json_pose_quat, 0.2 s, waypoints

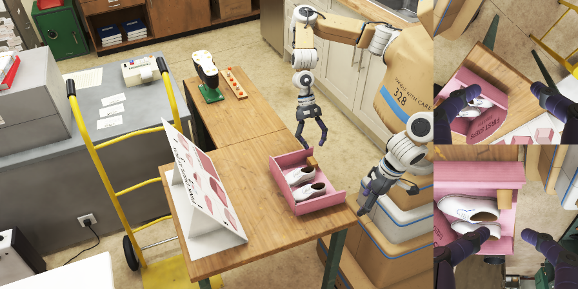R 372 -133 112, 4 50 -86, -100 8 0, 37, tips 0 -27 146, 0 27 146. L 405 199 176, 18 -18 -97, 73 69 1, 60, tips 0 39 146, 0 -38 147. Base. Camera 930 716 1026, -17 -73 -67, -94 31 -10
{"right": {"position": [0.372, -0.133, 0.112], "rotation": [0.191, -0.653, 0.711, 0.178], "gripper": 0.037, "thumb": [0.000, -0.027, 0.146], "index": [0.000, 0.027, 0.146]}, "left": {"position": [0.405, 0.199, 0.176], "rotation": [0.121, 0.393, 0.910, -0.048], "gripper": 0.060, "thumb": [0.000, 0.039, 0.146], "index": [0.000, -0.038, 0.147]}, "base": [0.000, 0.000, 0.000]}

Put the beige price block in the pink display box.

{"right": {"position": [0.351, -0.154, 0.146], "rotation": [0.188, -0.602, 0.755, 0.179], "gripper": 0.038, "thumb": [0.000, -0.028, 0.146], "index": [0.000, 0.028, 0.146]}, "left": {"position": [0.405, 0.198, 0.176]}}
